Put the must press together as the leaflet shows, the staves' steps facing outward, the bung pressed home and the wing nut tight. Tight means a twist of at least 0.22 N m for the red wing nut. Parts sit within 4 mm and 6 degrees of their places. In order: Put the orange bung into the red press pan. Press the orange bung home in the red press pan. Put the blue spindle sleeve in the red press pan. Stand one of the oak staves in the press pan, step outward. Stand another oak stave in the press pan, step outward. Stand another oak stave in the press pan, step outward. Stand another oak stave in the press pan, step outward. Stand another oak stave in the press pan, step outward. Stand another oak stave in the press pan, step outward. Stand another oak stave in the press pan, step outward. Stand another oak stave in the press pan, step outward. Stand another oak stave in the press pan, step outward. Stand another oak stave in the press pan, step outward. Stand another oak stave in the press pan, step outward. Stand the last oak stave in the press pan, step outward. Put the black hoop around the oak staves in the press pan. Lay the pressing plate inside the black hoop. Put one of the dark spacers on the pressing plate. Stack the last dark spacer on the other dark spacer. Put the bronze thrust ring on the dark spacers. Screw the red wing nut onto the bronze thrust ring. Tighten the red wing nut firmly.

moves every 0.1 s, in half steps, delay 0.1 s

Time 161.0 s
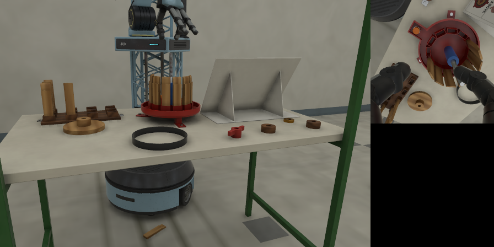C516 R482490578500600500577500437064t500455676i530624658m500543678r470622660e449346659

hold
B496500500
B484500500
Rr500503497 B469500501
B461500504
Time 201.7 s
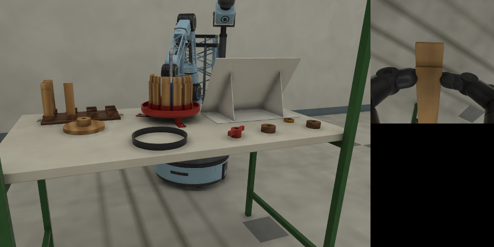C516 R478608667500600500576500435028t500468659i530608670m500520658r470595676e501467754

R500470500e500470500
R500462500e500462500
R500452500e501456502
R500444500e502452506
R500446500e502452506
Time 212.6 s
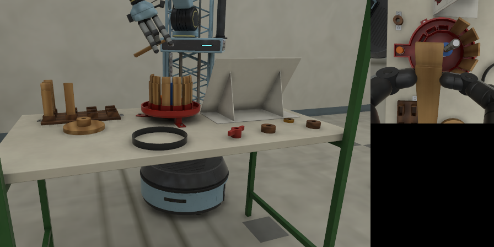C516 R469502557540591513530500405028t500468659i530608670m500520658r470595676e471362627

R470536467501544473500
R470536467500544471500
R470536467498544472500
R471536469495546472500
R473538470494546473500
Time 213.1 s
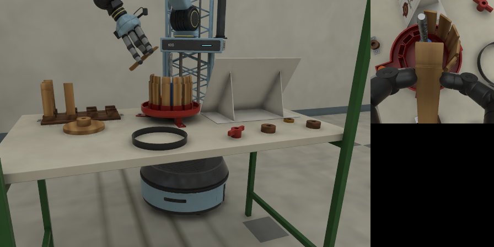C516 R462511548562578496493501400028t500468659i530608670m500520658r470595676e455372620

R471538471492546474500
R473536470489544473500
R474536472486544476500e432540507
R475538471484546477500
R477538470484546477500
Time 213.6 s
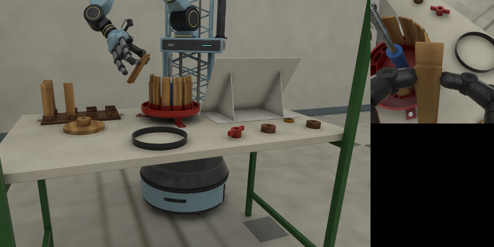C516 R456520539571561466456500410028t500468659i530608670m500520658r470595676e437382620

R475536471483546478500
R475536471481546479500
R478536471478546481500
R480538470476546482500
R480538470477546484500e436576502
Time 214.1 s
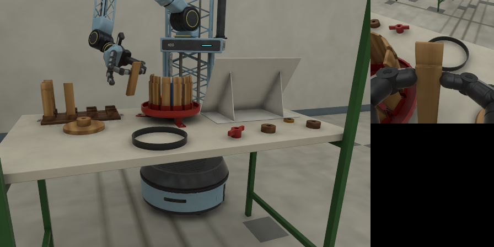C516 R449529530561541432426500433028t500468659i530608670m500520658r470595676e419396623

R480538470475546485500e445582494
R481538469475544488500e451590488
R481542469474544491500
R483548471476542492500
R486556476477538494500
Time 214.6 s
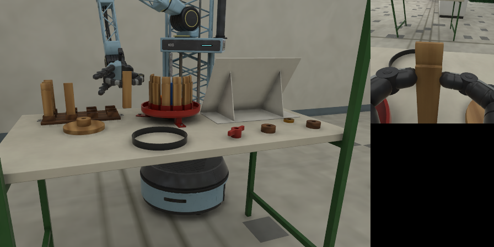C516 R443538522534518408406500465028t500468659i530608670m500520658r470595676e406417622

R493556486486524497500
R498548494494512499500
R504536499
R504528499
R502522499
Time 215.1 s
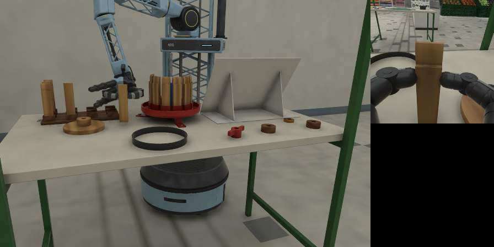C516 R440551518517507402401500483028t500468659i530608670m500520658r470595676e401437617

R501516502
hold
hold
hold
hold
Rt500504499m500493497
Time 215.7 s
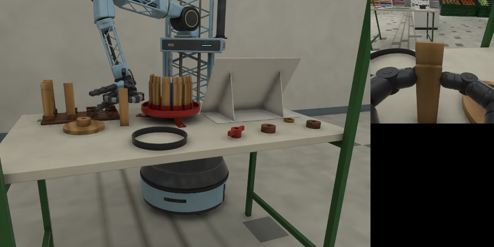C516 R440554518517507402401500483028t500468659i530608670m500520658r470595676e400441616

Rt500501500m500499500
Rt500499500m500501500
hold
Rt500499500
Rt500498500m500501500
Rt500493500i500508494m500512501r500514492
Rt500489505i500511491m500518505r500517491
Rt500491507i500511491m500517508r500520488
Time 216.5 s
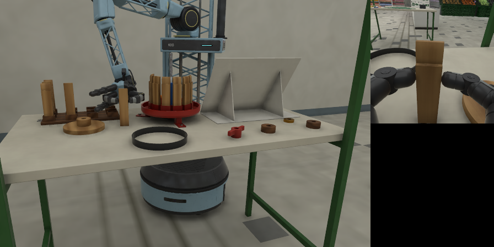C516 R440554518517507402401500483036t500465660i530609670m500524659r470597675e401441616

R500500500t500496504i500510492m500508506r500516489
Rt500502499i500508494r500513490
Rt500503498
R498496511r500505496
R494490533i500501499
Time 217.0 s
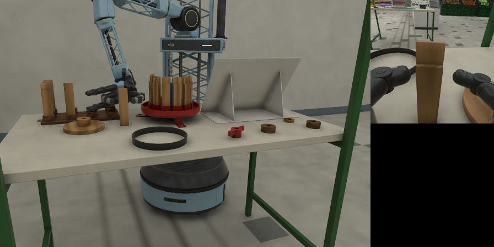C516 R440554518517507402401500483057t500459664i530624658m500539666r470623659e400441616

R490484553i500502498r500501499
R490480560
R493466551
R495442532i500503497
R497426517506498501500r500502498e504414541
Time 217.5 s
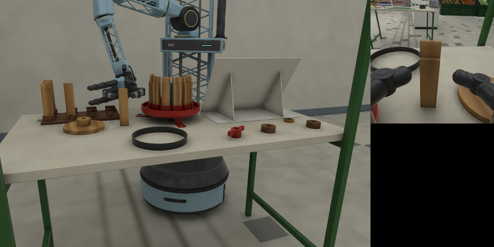C516 R438550529517508402401500483056t500460663i530622659m500539666r470623658e398435622

R499424503519498504500t500500501e511388555
R498434501533500506500e521374566
R502450499542500508500e530376562
R502466499544498508500e546382543
R501474497546498507500e570384520
